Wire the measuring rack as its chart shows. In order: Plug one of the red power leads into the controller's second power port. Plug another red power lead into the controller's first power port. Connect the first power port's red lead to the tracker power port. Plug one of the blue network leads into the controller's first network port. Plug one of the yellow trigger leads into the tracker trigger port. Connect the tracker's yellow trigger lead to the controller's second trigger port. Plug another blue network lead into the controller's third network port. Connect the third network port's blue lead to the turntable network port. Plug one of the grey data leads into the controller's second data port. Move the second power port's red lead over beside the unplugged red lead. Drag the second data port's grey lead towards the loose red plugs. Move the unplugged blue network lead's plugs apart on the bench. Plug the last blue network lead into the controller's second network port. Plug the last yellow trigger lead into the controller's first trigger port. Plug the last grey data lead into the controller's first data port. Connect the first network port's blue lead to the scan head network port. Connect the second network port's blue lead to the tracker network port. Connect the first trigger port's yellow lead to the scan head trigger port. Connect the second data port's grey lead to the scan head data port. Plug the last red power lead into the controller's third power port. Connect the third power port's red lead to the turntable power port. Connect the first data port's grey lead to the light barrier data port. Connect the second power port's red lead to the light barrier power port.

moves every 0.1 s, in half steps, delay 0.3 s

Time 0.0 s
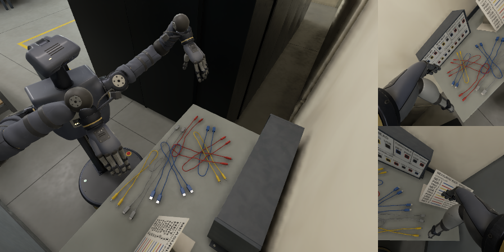C550 R443652341500600500566500425096t515488623i521606624m504606625r487607622l472604602e357631328 L507650457500600500434500575096t515512623i521394624m504394625r487393622l472396602e463656525

hold
R500498500 L500498500
R500490500e500490500 L500490500e500490500
R500480500e500480500 L500480500e500482500
R498472501e499472498 L498472501e502474499
R498466501e499464498 L498464501e500466500
R500456500e500458500 L499456498e500456500
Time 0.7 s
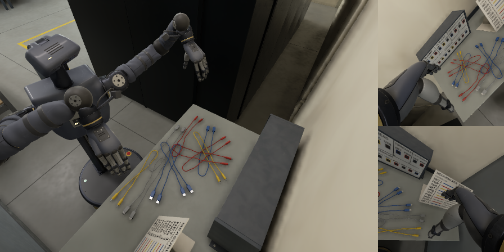C550 R443650341500600500566500425096t515488623i521606624m504606625r487607622l472604602e357630329 L507648457500600500434500575096t515512623i521394624m504394625r487393622l472396602e463655525

R499450498e501454502 L499450498e496446500
R500446500e500452504 L500446500e494442500
R498452501e501456502 L500450500e496450500
R498458501e500458500 L500458500e500458500
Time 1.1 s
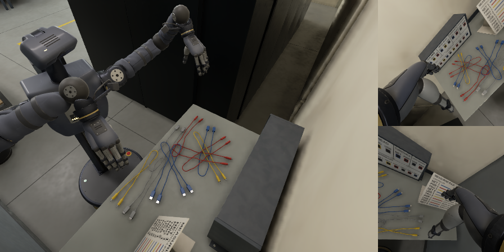C550 R443643341500600500566500425096t515488623i521606624m504606625r487607622l472604602e357623329 L507641457500600500434500575096t515512623i521394624m504394625r487393622l472396602e463648525

R500460500e500458500 L500460500e500462500
R502460499e500460500 L500462500e502464499
R500458500e500460500 L500460500e500460500
R500460500e499460498 L500460500e500460500
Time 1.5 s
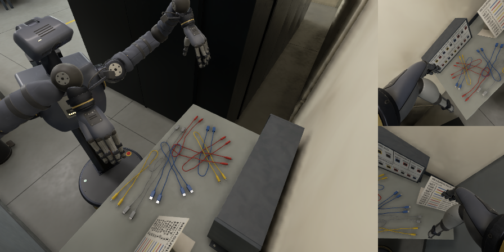C550 R443632341500600500566500425096t515488623i521606624m504606625r487607622l472604602e357613329 L507629457500600500434500575096t515512623i521394624m504394625r487393622l472396602e462636525

R498458501e500458500 L497458499e500458500
R497460499e499460498 L497458499e502460499
R499458498e500458500 L500458500e500458500
R500456500e500458500 L500456500e500456500
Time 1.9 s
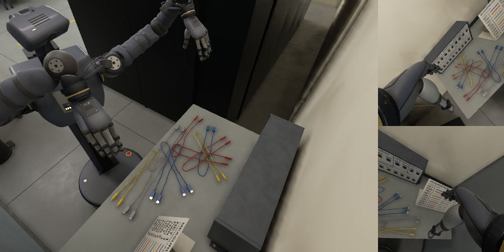C550 R443623341500600500566500425096t515488623i521606624m504606625r487607622l472604602e357604329 L507620457500600500434500575096t515512623i521394624m504394625r487393622l472396602e462628525

R500456500e501456502 L500454500e500454500
R500460500e500458500 L500458500e500460500
R500460500e500460500 L498460501e500460500
R500458500e500460500 L500460500e500460500
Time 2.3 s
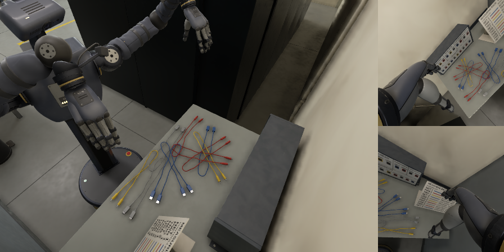C550 R443613341500600500566500425096t515488623i521606624m504606625r487607622l472604602e357595329 L507611457500600500434500575096t515512623i521394624m504394625r487393622l472396602e462618525

R500458500e500458500 L500458500e500460500
R498460501e499458498 L500460500e502462499
R498458501e500458500 L497458499e500458500
R499458498e500458500 L499458498e500458500
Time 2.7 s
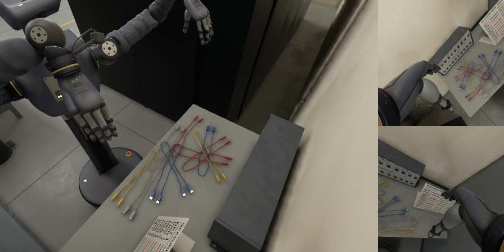C550 R443604341500600500566500425096t515488623i521606624m504606625r487607622l472604602e357586329 L507602457500600500434500575096t515512623i521394624m504394625r487393622l472396602e462609525

R500458500e500458500 L500458500e500460500
R500458500e500458500 L500458500e500460500
R500462500e499460498 L500460500e500462500
R500468500e498462496 L500468500e504472500
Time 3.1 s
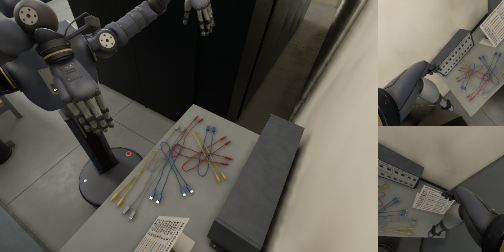C550 R443595341500600500566500425096t515488623i521606624m504606625r487607622l472604602e357577329 L507593457500600500434500575096t515512623i521394624m504394625r487393622l472396602e462600525

R500476500e498470496 L498478501e506482500
R500486500e499484498 L500486500e504488498
L500494500
hold
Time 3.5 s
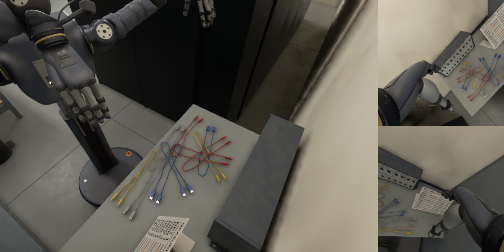C550 R443587341500600500566500425096t515488623i521606624m504606625r487607622l472604602e357568329 L507585457500600500434500575096t515512623i521394624m504394625r487393622l472396602e463592525

hold
hold
hold
R498502501502500499500
R502508504504500500500
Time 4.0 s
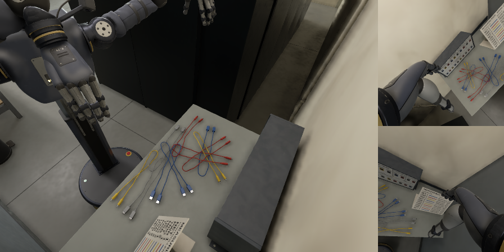C550 R443587341500600500566500425096t515488623i521606624m504606625r487607622l472604602e357566329 L507584457500600500434500575096t515512623i521394624m504394625r487393622l472396602e463591525

R507518506510500498500
R511526511514500498500
R511534515519500499500
R513542521525500498500
R513548525529500497500
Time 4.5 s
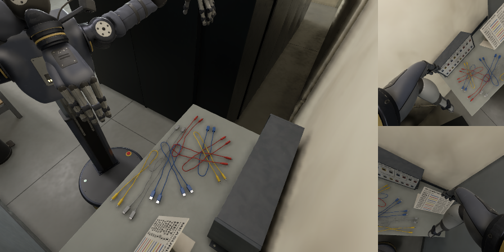C550 R444588342500600502566502425096t515488623i521606624m504606625r487607622l472604602e358567328 L507584457500600500434500575096t515512623i521394624m504394625r487393622l472396602e463591525

R515552531533502497500
R515556535538504497500
R513560540545504498500e505550481
R512560545549506499500
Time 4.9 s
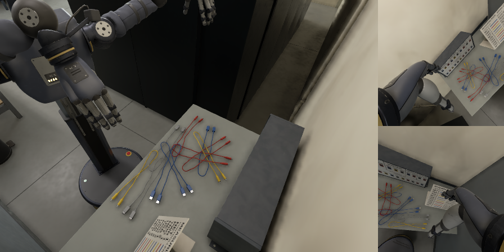C550 R447597347502598521566515426096t515488623i521606624m504606625r487607622l472604602e359574325 L507584457500600500434500575096t515512623i521394624m504394625r487393622l472396602e463591525

R510560550555510501500
R508558555558512504500
R504554557563514506500
R502548558567518509500
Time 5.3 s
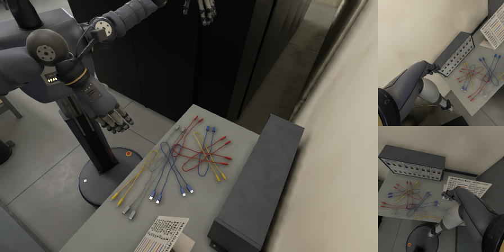C550 R450610357505586551564537432096t515488623i521606624m504606625r487607622l472604602e360585320 L507584457500600500434500575096t515512623i521394624m504394625r487393622l472396602e463591525

R501542558570520512500
R499532559575520514500
R496514562581520516500
R493488566588516517500
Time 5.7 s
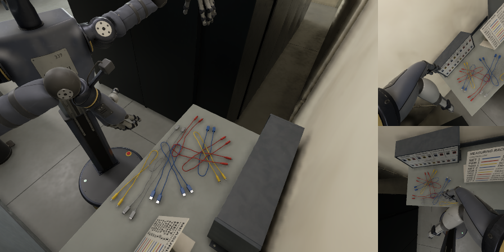C550 R452620371509554584555567451096t515488623i521606624m504606625r487607622l472604602e360603317 L507584457500600500434500575096t515512623i521394624m504394625r487393622l472396602e463591525

R490460563594512517500
R489436550600510516500
R487420527603508518500
R485416495606508520500e479598537
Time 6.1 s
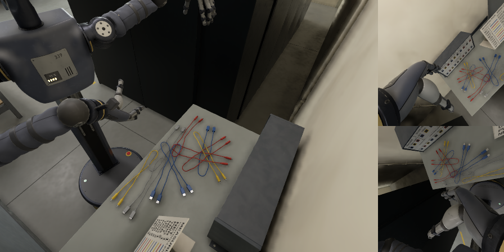C550 R452621385520499598541591493096t515488623i521606624m504606625r487607622l472604602e358624317 L507584457500600500434500575096t515512623i521394624m504394625r487393622l472396602e463591525

R485424465609508526500e470598543
R486438436609506528500e467598551
R487458412610502530500
R486484395609500532500
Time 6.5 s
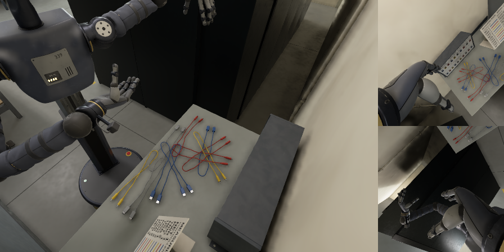C550 R450603390531435569530576558096t515488623i521606624m504606625r487607622l472604602e354645324 L507584457500600500434500575096t515512623i521394624m504394625r487393622l472396602e463591525

R486512384610498534500
R482540380607496533500
R477564384606494531500e443570580
R472586392606492531500
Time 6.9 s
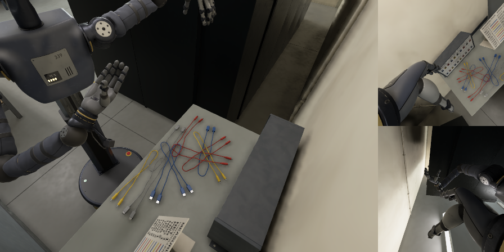C550 R448593370552415502520515597096t515488623i521606624m504606625r487607622l472604602e346665336 L507584457500600500434500575096t515512623i521394624m504394625r487393622l472396602e463591525

R467606405604490530500
R459620422600488525500
R454628441596488522500
R446630460594488521500
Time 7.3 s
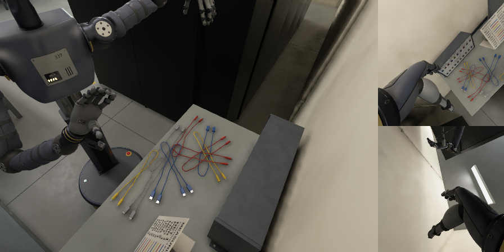C550 R445604346570446454520453586096t515488623i521606624m504606625r487607622l472604602e334681352 L507584457500600500434500575096t515512623i521394624m504394625r487393622l472396602e463591525

R441626479588488519500
R438620496585488516500e440510590
R435612510582488513500e443504591
R432600524576488511500e443496587
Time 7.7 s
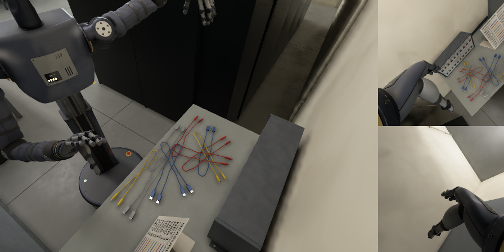C550 R435637329582509443529408527096t515488623i521606624m504606625r487607622l472604602e320688371 L507584457500600500434500575096t515512623i521394624m504394625r487393622l472396602e463591525

R431588533571490509500e445488582
R432576539568490506500e449484576
R434564545563490506500e453480570
R438550548557490506500e457476564
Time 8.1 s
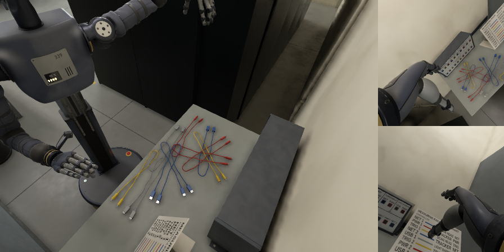C550 R420663332583546470539412473096t515488623i521606624m504606625r487607622l472604602e306689389 L507584457500600500434500575096t515512623i521394624m504394625r487393622l472396602e463591525

R440540549552492504500e459474558
R444532547549492503500e462472553
R448524546544492501500e467472546
R452516542538494502500e470472541
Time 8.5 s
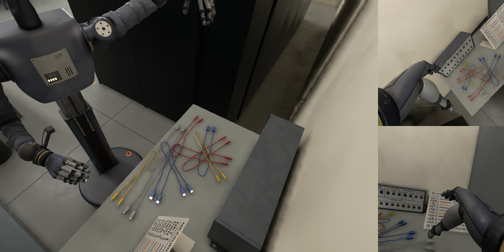C550 R406678343582557501546435439096t515488623i521606624m504606625r487607622l472604602e295684404 L507584457500600500434500575096t515512623i521394624m504394625r487393622l472396602e463591525

R457510538533494501500e473474533
R465506534530494500500e477476527
R469504530526496500500e480478524
R474502526520496502500e484482520
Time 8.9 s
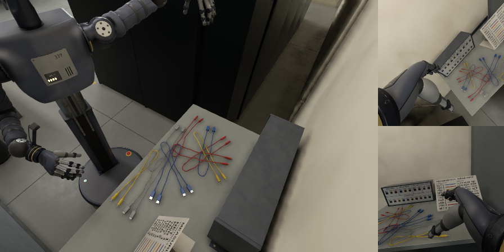C550 R394683354581554524550459424096t515488623i521606624m504606625r487607622l472604602e287678415 L507584457500600500434500575096t515512623i521394624m504394625r487393622l472396602e463591525

R480500519516496502500e489486515
R486500513511498500500e491490510
R490500508506498500500e494492507
R495500504504500500500e497498503
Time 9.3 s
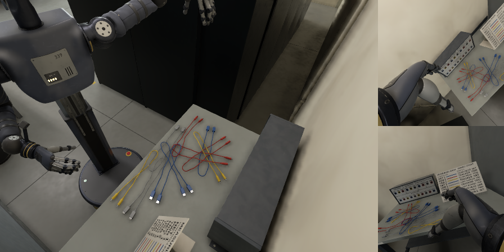C550 R387684361579548537553475419096t515488623i521606624m504606625r487607622l472604602e283673421 L507584457500600500434500575096t515512623i521394624m504394625r487393622l472396602e463591525

Re498500501
hold
hold
hold
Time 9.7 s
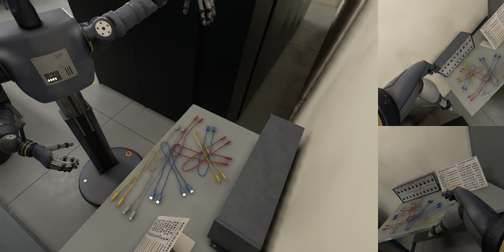C550 R385683363579546541554480418096t515488623i521606624m504606625r487607622l472604602e282672423 L507584457500600500434500575096t515512623i521394624m504394625r487393622l472396602e463591525

Lm500501500
Li498500500m500515500r500508501l500501501
Li496500500m500547485r500538496l502520507
Li495500500m501555465r502563471l505552498
Lm502542453r502554450l507562471
Li498500500m502517464r502526452l505541452
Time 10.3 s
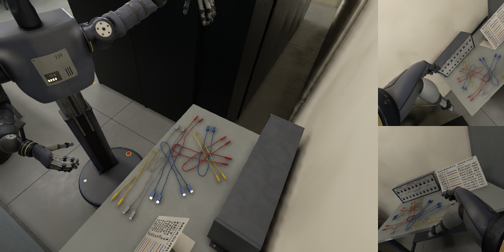C550 R385683363579546541554481418096t515488623i521606624m504606625r487607622l472604602e281672423 L507584457500600500434500575096t515512623i521394624m504398625r487395622l472396602e463591525

Lm501505483r501505473l502514462
Lm501501495l500500483
hold
Lm500500499r500500498l500499497 E506508
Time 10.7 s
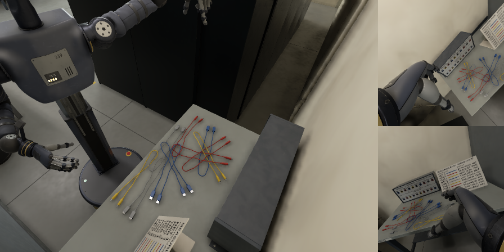C550 R385683363579546541554481418096t515488623i521606624m504606625r487607622l472604602e281672423 L507584457500600500434500575071t515512623i516396624m506455580r489460576l479462578e463591525

Lr500499499l501500498 E523531
Ll501500499 E543557
E555574
E550568
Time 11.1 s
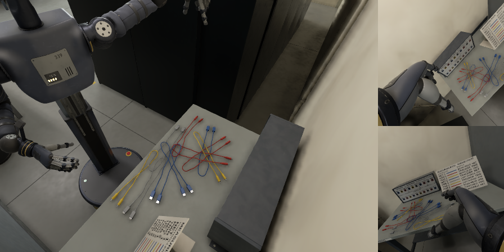C550 R385683363579546541554481418096t515488623i521606624m504606625r487607622l472604602e281672423 L507584457500600500434500575072t515512623i515395624m507456575r490461567l478462561e463591525

hold
hold
hold
hold
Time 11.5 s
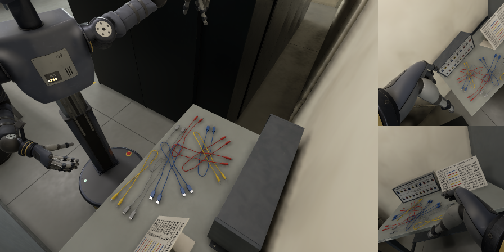C550 R385683363579546541554481418096t515488623i521606624m504606625r487607622l472604602e281672423 L507584457500600500434500575072t515512623i515394624m506456574r490460566l479461560e463591525

hold
hold
hold
B500500501
B502500506
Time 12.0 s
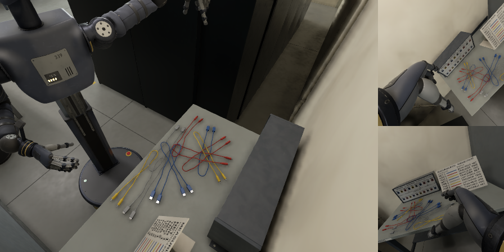C550 R385683363579546541554481418096t515488623i521606624m504606625r487607622l472604602e281672423 L507584457500600500434500575072t515512623i515394624m506456574r490460566l479461560e463591525

B505500515
B509500526
R504500499 B512500536
R504500500500498500500 L502502500 B515501544
L502500502 B517501552
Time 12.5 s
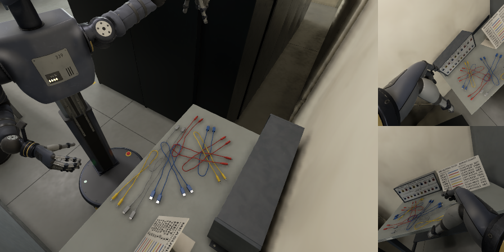C550 R388683363578546543556480419096t515488623i521606624m504606625r487607622l472604602e282672421 L507584461500600500432500573072t515512623i515394624m506456574r490460566l479461560e462591526

L500500502 B520501558
B522501564
B524502571
R502500500 L502500500 B525502576
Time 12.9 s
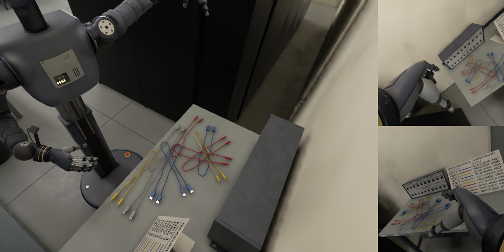C550 R404683364571546554567480429096t515488623i521606624m504606625r487607622l472604602e290672407 L508584477500600500422500563072t515512623i515394624m506456574r490460566l479461560e455591535

B526502577
B527502578
L499500502 B527502581
B527502581
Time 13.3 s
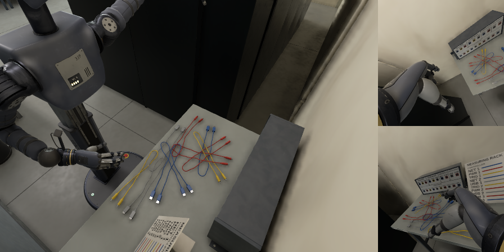C550 R424683368559546566580480443096t515488623i521606624m504606625r487607622l472604602e306672387 L505584499500600500412500547072t515512623i515394624m506456574r490460566l479461560e440591547

B527502579
B526502576
B525502572
B523502567
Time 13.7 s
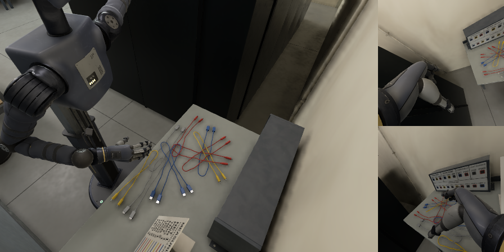C550 R451683381539546580592480466096t515488623i521606624m504606625r487607622l472604602e330672369 L494584529500600500402500522072t515512623i515394624m506456574r490460566l479461560e421591557

B521502561
B518501554
L499500499 B516501546
B513501539
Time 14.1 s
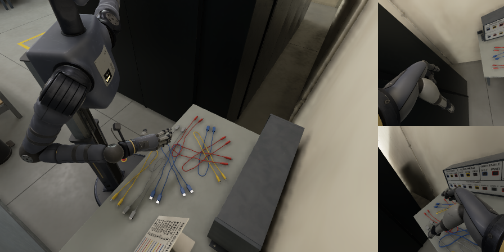C550 R470683396521546586597481487096t515488623i521606624m504606625r487607622l472604602e354672358 L480584550500600500400500500072t515512623i515394624m506456574r490460566l479461560e402591561

L500500497 B510501531
R499500499 B507501521
L499498498 B504501511
R497500497 L500498497 B501501501
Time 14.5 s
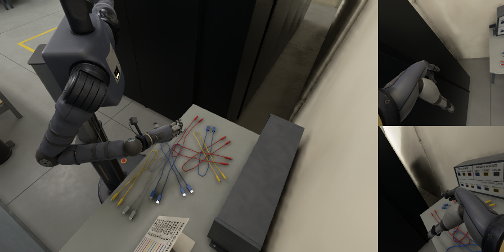C550 R480683407509546588598480500096t515488623i521606624m504606625r487607622l472604602e372672354 L469584561500600500401500487072t515512623i515394624m506456574r490460566l479461560e389591562

B500501493
B500501485
R502500499 B501501476
R501500499500502500500 L504500499 B502501468
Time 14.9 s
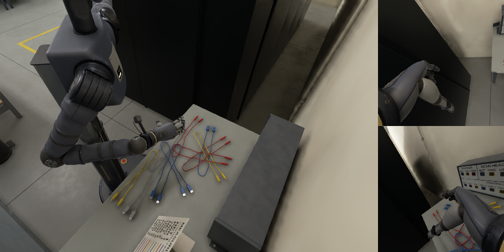C550 R481683409507546588598480502096t515488623i521606624m504606625r487607622l472604602e376672353 L467584563500600500401500484072t515512623i515394624m506456574r490460566l479461560e386591562

B502501461
B502501453
B503500446
R500500497 L500498497 B504500441
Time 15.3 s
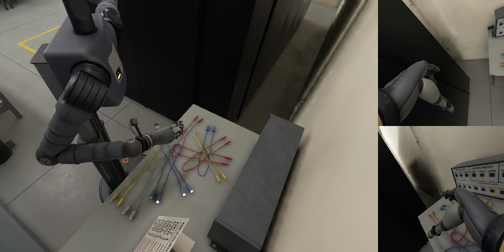C550 R480683403515546588598480494096t515488623i521606624m504606625r487607622l472604602e372672355 L478584557500600500400500492072t515512623i515394624m506456574r490460566l479461560e395591562

B504500435
B504500430
B504500426
L501500498 B504500422
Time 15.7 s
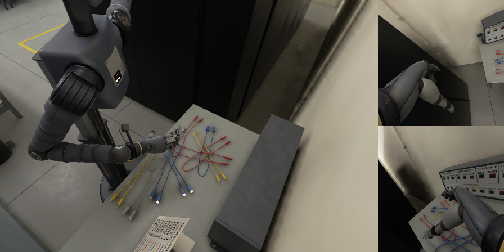C550 R477683392527546585596480480096t515488623i521606624m504606625r487607622l472604602e362672360 L497584544500600500400500506072t515512623i515394624m506456574r490460566l479461560e418590561

B505500419
B505500417
B505500416
B505500415
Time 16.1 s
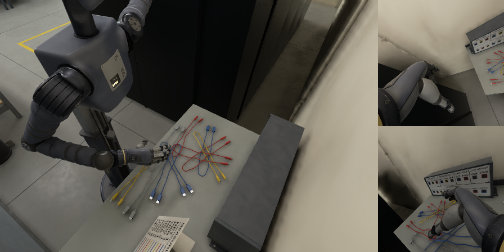C550 R468683373547546575588480457096t515488623i521606624m504606625r487607622l472604602e350672370 L525584516500600500405500531072t515512623i515394624m506456574r490460566l479461560e448590554

B505500416
B505500417
B505500419
B505501422
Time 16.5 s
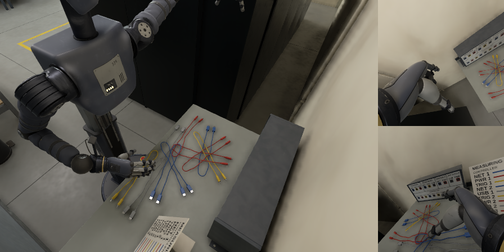C550 R455683358564546561575480436096t515488623i521606624m504606625r487607622l472604602e340672384 L546584482500600500415500553072t515512623i515394624m506456574r490460566l479461560e480590538

B504501426
B504501431
B504501436
B504501442
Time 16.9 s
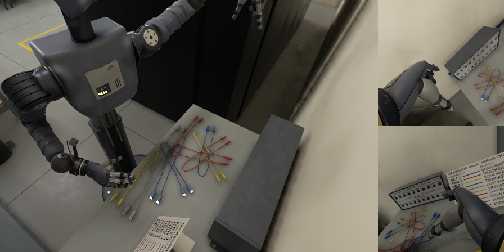C550 R440683346577546544558480421096t515488623i521606624m504606625r487607622l472604602e333672399 L557584446500600500430500572072t515512623i515394624m506456574r490460566l479461560e507590515

B503501448
L499500502 B503501455
B503501463
R501500502 B502501471
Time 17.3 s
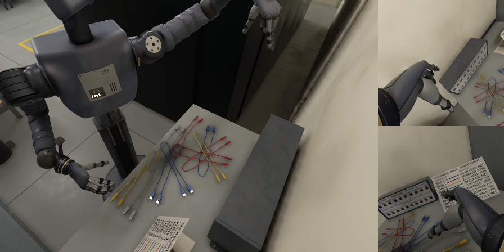C550 R425683341584546529542480411096t515488623i521606624m504606625r487607622l472604602e331672412 L559584416500600500445500583072t515512623i515394624m506456574r490460566l479461560e523590493

L501500502 B502501478
B501501487
L502498504
hold
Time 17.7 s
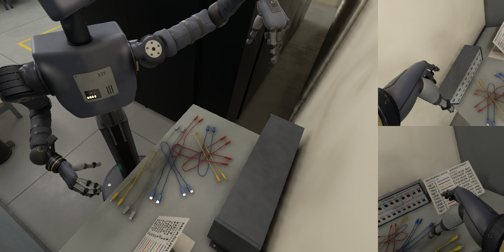C550 R417684338586546520532480407096t515488623i521606624m504606625r487607622l472604602e331672421 L558584400500600500454500589072t515512623i515394624m506456574r490460566l479461560e531591478

R501498502
L498500501
hold
hold
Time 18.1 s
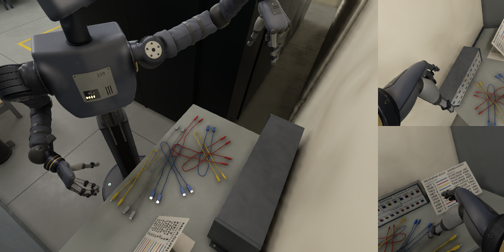C550 R416684338587546519531480407096t515488623i521606624m504606625r487607622l472604602e331672422 L558584398500600500455500590072t515512623i515394624m506456574r490460566l479461560e533591475

hold
hold
L497508497500486500500t500496501i500504501 B500500500
L494520492500470500500t500488501i500511501
L492536486498458501500i500511501
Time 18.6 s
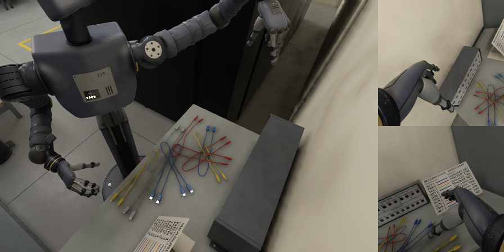C550 R416683338587546519531480407096t515488623i521606624m504606625r487607622l472604602e331672422 L558584398500600500455500589072t515512623i515394624m506456574r490460566l479461560e533591475

L490550482497450503500t500489499i500514495
L492566482498446505500t500490494i500513488e491504515
L497580482496446506500t500487487i500514483e483494522
L498592481493446505500t501488484i501510487
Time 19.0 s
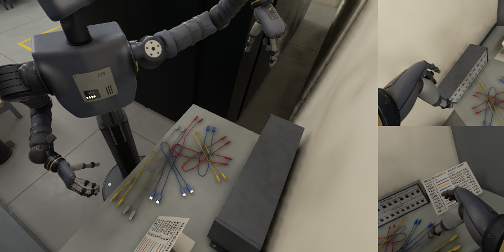C550 R416683338587546519531480407096t515488623i521606624m504606625r487607622l472604602e331672422 L557588396500600499439500579056t515502624i516405625m506456574r490460566l479461560e533593475

L498602481492446506500t501489488i501510494
L501612482492448506500t501488494i501510499
L503616481489452505500t501490498i501505500
L503618481489454505500t501491499i501505500
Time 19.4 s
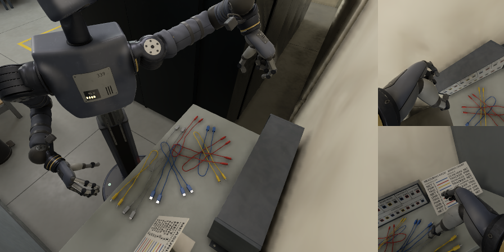C550 R416683338587546519531480407096t515488623i521606624m504606625r487607622l472604602e331672422 L556605392497600495413499549032t516487613i516423609m506456574r490460566l479461560e530593479

L503618481488454503500t499502499i500502499r500500499
L502618480487454501500t500496498i502510496m500500498r500500497l500499498
L502618480487454501500t500501500i500502500m500501500r500500499l500499500
L503618481487454501500t501498500m500500501r500500501
